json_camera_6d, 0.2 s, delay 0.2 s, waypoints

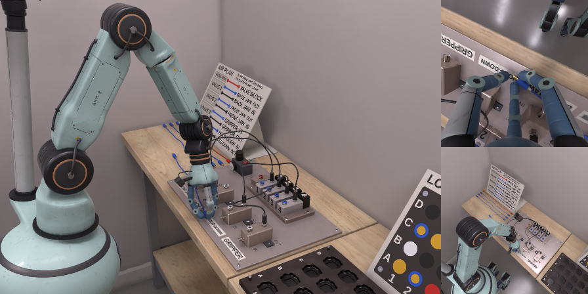R -40 193 1279, 12 98 13, -30 -9 95, 18, tips 0 -19 147, 15 9 150, -13 7 150. Camera 755, -2 -90 -44
{"arm": {"position": [-0.040, 0.193, 1.279], "rotation": [-0.945, 0.153, -0.288, -0.303, -0.086, 0.949], "gripper": 0.018, "thumb": [0.000, -0.019, 0.147], "index": [0.015, 0.009, 0.150], "middle": [-0.013, 0.007, 0.150]}}

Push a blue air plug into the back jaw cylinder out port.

{"arm": {"position": [-0.039, 0.202, 1.262], "rotation": [-0.916, 0.187, -0.356, -0.359, 0.018, 0.933], "gripper": 0.016, "thumb": [0.000, -0.019, 0.146], "index": [0.013, 0.008, 0.150], "middle": [-0.012, 0.007, 0.150]}}
